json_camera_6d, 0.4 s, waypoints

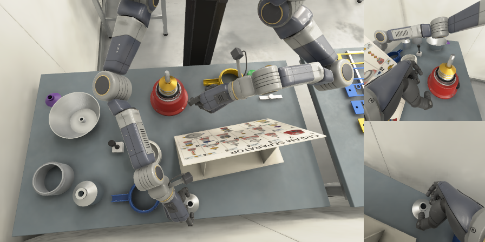R 33 301 697, 43 19 88, 22 93 -31, 31, tips 16 15 108, 16 78 109, 6 44 74, -10 40 66, -21 39 60. L 59 -95 690, -37 -17 91, 80 -56 22, 32, tips 16 -14 108, 16 -79 109, 6 -43 74, -10 -41 66, -22 -39 60. Base. Camera 791, 2 -33 -94
{"right": {"position": [0.033, 0.301, 0.697], "rotation": [0.876, -0.325, -0.358, 0.216, 0.926, -0.311], "gripper": 0.031, "thumb": [0.016, 0.015, 0.108], "index": [0.016, 0.078, 0.109], "middle": [0.006, 0.044, 0.074], "ring": [-0.010, 0.040, 0.066], "little": [-0.021, 0.039, 0.060]}, "left": {"position": [0.059, -0.095, 0.690], "rotation": [-0.470, -0.814, -0.343, 0.802, -0.556, 0.220], "gripper": 0.032, "thumb": [0.016, -0.014, 0.108], "index": [0.016, -0.079, 0.109], "middle": [0.006, -0.043, 0.074], "ring": [-0.010, -0.041, 0.066], "little": [-0.022, -0.039, 0.060]}, "base": [0.000, 0.000, 0.000]}

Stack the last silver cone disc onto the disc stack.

{"right": {"position": [0.032, 0.308, 0.716], "rotation": [0.872, -0.330, -0.363, 0.216, 0.923, -0.319], "gripper": 0.020, "thumb": [0.017, 0.023, 0.106], "index": [0.017, 0.071, 0.108], "middle": [0.006, 0.044, 0.074], "ring": [-0.010, 0.040, 0.066], "little": [-0.021, 0.039, 0.059]}, "left": {"position": [0.059, -0.095, 0.690], "rotation": [-0.470, -0.813, -0.344, 0.801, -0.557, 0.221], "gripper": 0.032, "thumb": [0.015, -0.014, 0.108], "index": [0.015, -0.080, 0.109], "middle": [0.006, -0.043, 0.073], "ring": [-0.010, -0.041, 0.066], "little": [-0.021, -0.039, 0.059]}, "base": [0.000, 0.000, 0.000]}
